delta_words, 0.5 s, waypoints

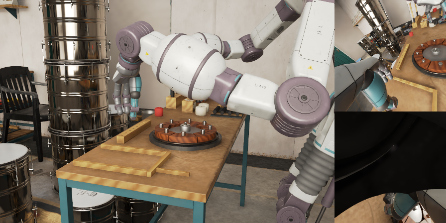R 139 253 1438, 0 100 0, 72 0 -69, 37, tips 22 31 153, 34 88 154, 9 88 154. L -122 225 1004, 0 100 0, 49 0 -87, 57, tips 21 -19 153, 34 -96 155, 9 -97 155. Camera 390, 0 22 98, 100 -1 0

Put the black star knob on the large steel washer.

R left 50 down 17 near 147 ccw 25 close 15t503531490i498483496m500485495 L right 0 tipaway 0 close 1t500501500i500500500m500500500
